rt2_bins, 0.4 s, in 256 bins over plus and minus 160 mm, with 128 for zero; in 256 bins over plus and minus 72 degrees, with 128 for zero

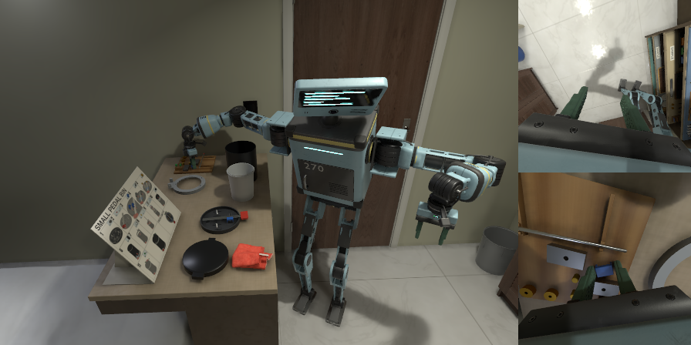R 103 -811 920, 0 0 -100, 57 82 0, 35. L 341 450 1041, 0 -1 -100, -1 -100 1, 60. Base. Camera 1295 359 1773, -75 -44 -50, -49 87 -5

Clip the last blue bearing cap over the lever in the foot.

0 128 128 128 128 128 127 255 128 128 128 128 128 128 116 128 128 128
